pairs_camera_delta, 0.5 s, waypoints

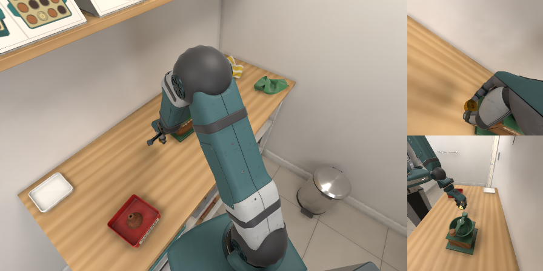R -186 14 886, -1 62 79, -54 -66 52, 12, tips 15 28 124, 15 65 125, 6 45 64. Camera 803, 0 -62 -78

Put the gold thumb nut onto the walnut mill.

position x=+29 y=-108 z=-28 rotation rx=+0.1 ry=+3.7 rz=+4.6 grip=-12 thumb thumb_x=+1 thumb_y=+12 thumb_z=-3 index index_x=+1 index_y=-12 index_z=-4 middle middle_x=+0 middle_y=+0 middle_z=+0
